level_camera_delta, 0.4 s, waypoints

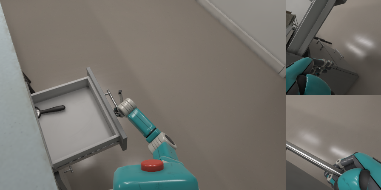R -53 889 590, -75 60 29, 66 66 36, 0, tips 10 32 79, 14 31 81, 3 29 80, -8 29 81, -17 29 72. L -73 917 144, 0 100 0, 46 0 -89, 63, tips 10 8 81, 14 -69 82, 3 -70 83, -8 -70 80, -19 -69 68. Camera 906, 7 79 61, 100 -8 0

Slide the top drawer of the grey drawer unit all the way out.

R606500557504500494500t507527477i499483488m501494496r500500500l500500500 L500500500
